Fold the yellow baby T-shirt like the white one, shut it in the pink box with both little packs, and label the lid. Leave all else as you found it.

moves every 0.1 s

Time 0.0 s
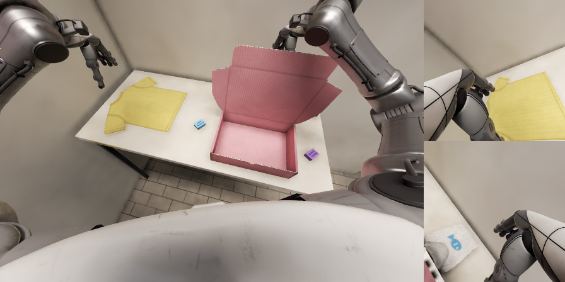C559 R562576382500600500487500599104t509490633i525612635m507613635r489613631e625572310 L410574362500600500513500401104t509510633i525388635m506387635r489387631e357564281

R500499499 L500499499
R500497499 L500497499
R500492499e499494501 L500492499e501494501
R500485499e499486501 L500485499e501486501
R500478498e499480501 L500478498e501480501
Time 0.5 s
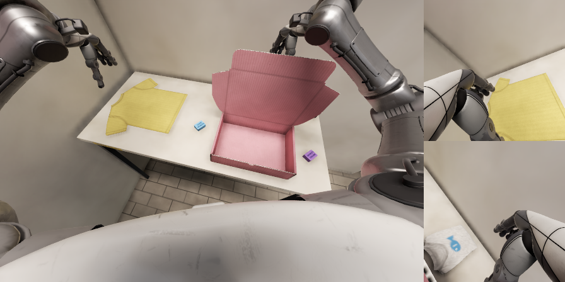C559 R561576382500600500487500599104t509490633i525612635m507613635r489613631e625573310 L410573362500600500513500401104t509510633i525388635m506387635r489387631e357565281

R500473498e498477502 L500474498e501477502
R500470499e498474503 L500470499e501475503
R500474499e499476502 L500473499e501476503
R500478499e499479501 L500477499e501479502
R500479499e498480501 L500480499e501480501
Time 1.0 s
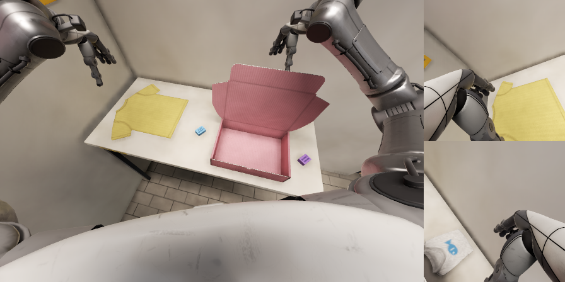C559 R561575382500600500487500599104t509490633i525612635m507613635r489613631e625572311 L410572362500600500513500401104t509510633i525388635m506387635r489387631e357564281

R500476499e498478501 L500477499e501479501
R500476498e499478501 L500477498e501478501
R500477498e499478501 L500477498e501478501
R500477498e499478501 L500477498e501478502
R500477499e499479501 L500477499e501479502
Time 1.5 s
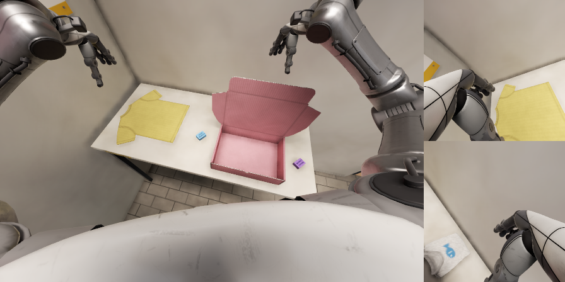C559 R561575382500600500487500599104t509490633i525612635m507613635r489613631e625572311 L410572362500600500513500401104t509510633i525388635m506387635r489387631e357565281

R500480499e499481501 L500480499e501481501
R500486499e499485499 L500486499e501485500
hold
hold
R500499499
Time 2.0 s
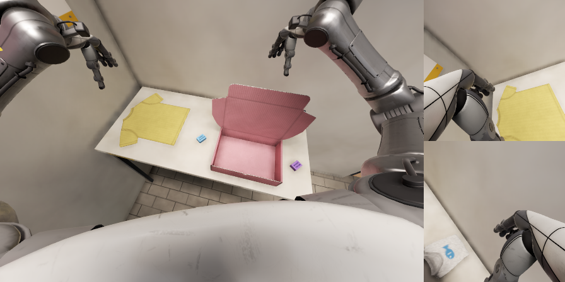C559 R561577382500600500487500599104t509490633i525612635m507613635r489613631e625572310 L410574362500600500513500401104t509510633i525388635m506387635r489387631e357565281

hold
hold
L500498498
B506504494
B516510484
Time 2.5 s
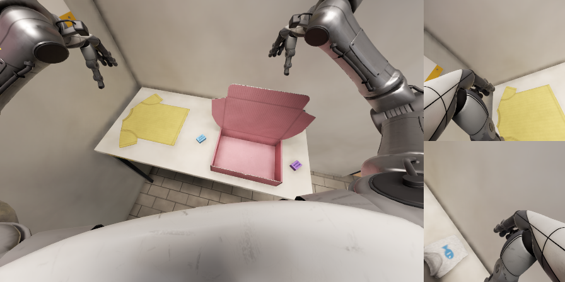C559 R561576383500600500487500599104t509490633i525612635m507613635r489613631e625572312 L410573362500600500513500401104t509510633i525388635m506387635r489387631e356565280

R499500501 B528518471
B538523462
B544527456
B546528454
B544528455
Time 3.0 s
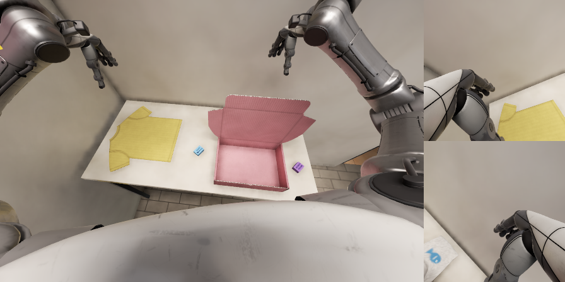C559 R562577383500600499487501599104t509490633i525612635m507613635r489613631e626572310 L410574362500600499513499401104t509510633i525388635m506387635r489387631e358565280

B538523462
B528517471
B516510483
hold
hold
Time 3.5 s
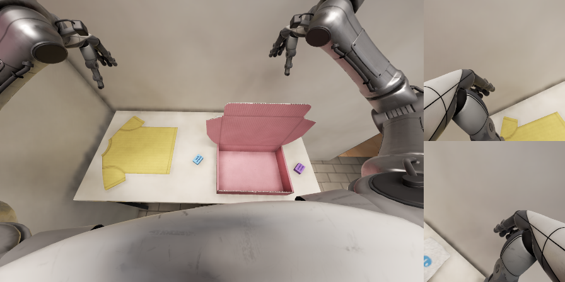C559 R562576381500600500487500599104t509490633i525612635m507613635r489613631e626572309 L410574361500600500513500401104t509510633i525388635m506387635r489387631e357564279

hold
hold
hold
hold
hold
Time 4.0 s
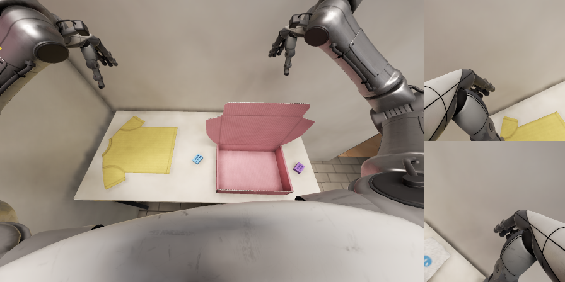C559 R561577382500600499487501599104t509490633i525612635m507613635r489613631e625572310 L410574362500600499513499401104t509510633i525388635m506387635r489387631e357564280

hold
hold
hold
R517498489500499500500t500501500i500499500m500498500r500498500 L500506498t500498500i500502500m500502500r500502500
R534498479t501505501i500495501m500495500r500495500 L499513497t501495501i500505501m500505500r500505500
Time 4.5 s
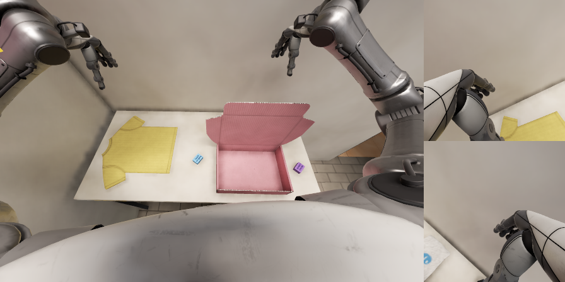C559 R566576379500600500486500599104t509491633i525611635m507612635r489612631e628571308 L410576361500600500513500401104t509509633i525389635m506388635r489388631e357565280

R543497472500498500500t501508500i500492500m500492500r500492500 L500515495t501492500i500508500m500508500r500508500
R542497471t502510500i500490500m500490500r500490500 L501514494t501491500i500509500m500510500r500510500
R540497471500499500500t502510500i500490500m500489500r500489500 L500515495t502490500i500510500m500511500r500511500
R537498472500498500500t502510500i500490500m500489500r500489500 L499517496t502490500i500510500m500511500r500511500
R535499472t501506500i500495500m500495500r500495500e516502462 L498517497t501495500i500505500m500505500r500505500
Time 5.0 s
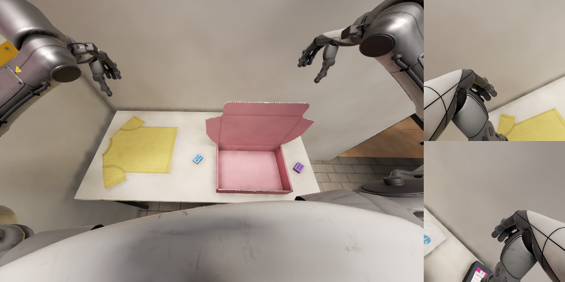C559 R586575366500600501483499599073t511506634i525595636m506596635r489596631e642569285 L409584360500600500513500401073t511494634i525405636m506404635r489404631e356570277

R534499470499499499500t501505500i500496500m500495500r500495500e513506463 L498517496t501495500i500504500m500505500r500505500
R533499469499499499500i500499500m500499500r500496500 L499516496i500501500m500501500r500504500
R532499469499498500500t501513500i500493500m500496500 L499515495t501487500i500507500m500504500
R530501468499497500500t500502500i500498500m500498500 L499515495t500498500i500502500m500502500
R529502467499497499500t500507500i500496500m500497500 L499516496t500493500i500504500m500503500
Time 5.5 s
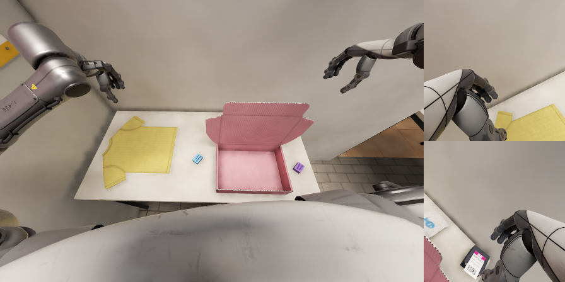C559 R603576350499600501480499598060t513514634i525590636m506592635r489591631e647575266 L409593359500600500513500401061t513486634i525410636m506408635r489408631e355575273

R530506464499497499500t499495500i500501500m500499500 L499516496t499504500i500499500m500501500
R530510461499496500500 L499516496
R530516459499496500500e492530463 L499515495
R529520459498496499500e490530463 L499516495
R525524461498495499500e492519456 L499516496
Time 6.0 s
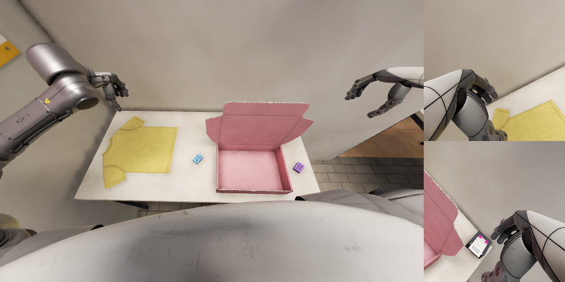C559 R617582333499600501474499597064t512511634i525591636m506591635r489591631e644590246 L409600357500600500513500401063t512489634i525409636m506409635r489408631e355579269

R520526465499495499500e493510452 L498516496
R514528471499496500500 L498515496
R508529478499496500500 L498516496
R502532484499496500500 L499516496
R499535488499497500500 L499516496
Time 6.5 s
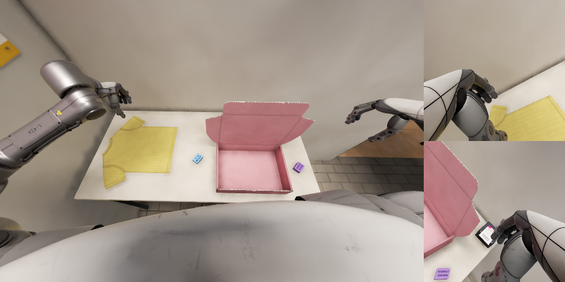C559 R624599319500600500466500594064t512511634i525591636m506591635r489591631e638598227 L408610356500600500513500401064t512489634i525409636m506409635r489408631e355584266

R497540489499497500500 L499516496
R495544490500497499500 L499516496
R491548493500497499500 L499516496500501500500
R489547495500497500500e475525487 L499514496
R492530497 L499509497
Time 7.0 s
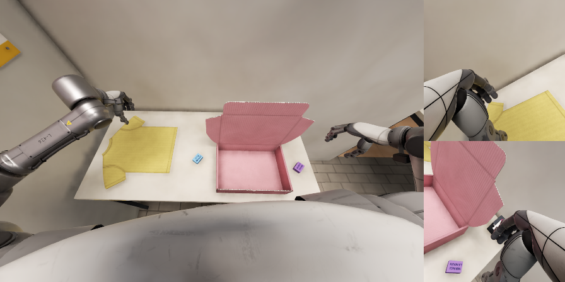C559 R620622316499600499461500592064t512511634i525591636m506591635r489591631e626610217 L408618354500600499512499401064t512489634i525409636m506409635r489408631e356588262

R497511499 L500503498
R500500499
hold
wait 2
L499498499
R500498499
